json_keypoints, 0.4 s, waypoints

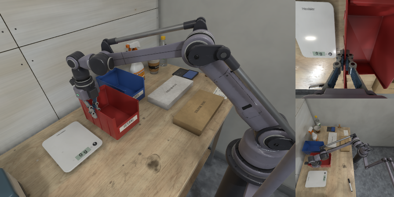R 566 209 110, 0 0 -100, 1 -100 0, 3. Camera 61 436 552, 53 -59 -61, -77 -63 -6
{"arm": {"points": [566.6, 208.6, 229.6, 566.4, 220.0, 109.6, 566.5, 197.4, 109.6]}}

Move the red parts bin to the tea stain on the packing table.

{"arm": {"points": [566.6, 209.3, 243.6, 566.5, 218.6, 123.6, 566.6, 198.6, 123.7]}}
